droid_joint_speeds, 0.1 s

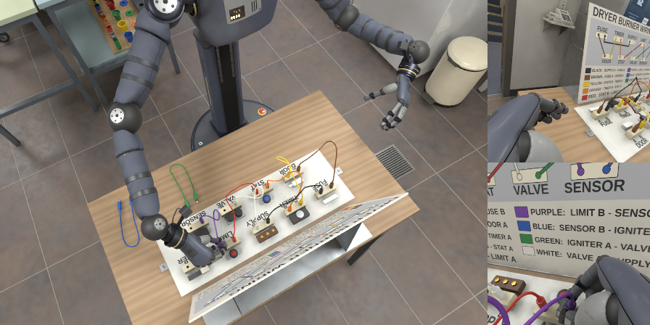R joints 51 49 -60 44 129 -48 -21, 640 -389 45, -2 68 -73, 100 -3 -6, 0, tips 17 41 123, 17 50 123, 7 45 63, -10 42 56, -22 42 51. L joints 17 31 3 88 88 -74 0, 538 237 139, -16 -79 -59, -96 25 -9, 96, tips 15 12 123, 21 -106 124, 4 -106 125, -13 -107 122, -28 -104 102. Torso joints 763. Camera 941 -442 1131, -42 20 -89, 51 86 -4

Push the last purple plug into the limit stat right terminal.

[0.00, 0.00, 0.00, 0.00, 0.00, 0.00, 0.00, 1.00, 0.000, 0.000, 0.000, 0.000, 0.000, 0.000, 0.000, 0.000, 0.000, 0.000, 0.000, 0.000, 0.000, 0.000, 0.000, 0.00, 0.00, 0.00, 0.00, 0.00, 0.00, 0.00, 0.00, 0.000, 0.000, 0.000, 0.000, 0.000, 0.000, 0.000, 0.000, 0.000, 0.000, 0.000, 0.000, 0.000, 0.000, 0.000, 0.000]
